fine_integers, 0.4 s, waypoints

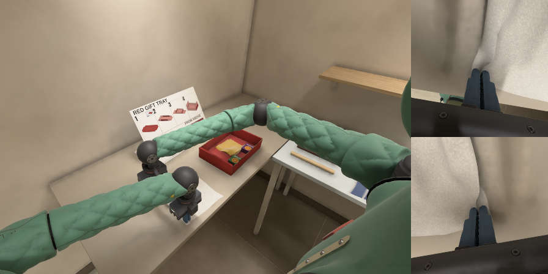R 721 140 14, 0 0 -100, -18 98 0, 2. L 529 104 14, 0 0 -100, 17 -99 0, 2. Base. Camera 150 325 701, 64 -50 -58, -60 -80 3
72147,14005,1372,-2873,31267,54,196,52851,10351,1397,31256,2678,-34,201,0,0,0

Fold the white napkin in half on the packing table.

72117,14202,1320,-2883,31259,95,121,52726,10649,1269,31292,2682,-66,246,0,-3,-5
